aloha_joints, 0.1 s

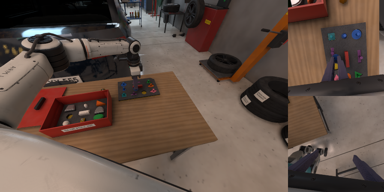R joints -7 114 34 110 -58 104 -148, 337 -380 333, 0 0 -100, 0 -100 0, 128. L joints 91 29 -102 67 95 -80 157, 577 214 70, 0 0 -100, 87 49 0, 11. Torso joints 374. Base. Head 17 49. Camera 144 23 520, 62 19 -76, 30 -96 0
[1.591, 0.512, -1.782, 1.171, 1.665, -1.396, 2.737, 0.09, -0.127, 1.986, 0.585, 1.918, -1.018, 1.810, -2.576, 1.00, 0.374, 0.000, 0.000, 0.000, 0.300, 0.860]

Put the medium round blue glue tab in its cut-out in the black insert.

[1.564, 0.400, -1.781, 1.081, 1.662, -1.373, 2.755, 0.00, -0.126, 1.987, 0.586, 1.917, -1.016, 1.811, -2.576, 1.00, 0.374, 0.000, 0.000, 0.000, 0.298, 0.860]
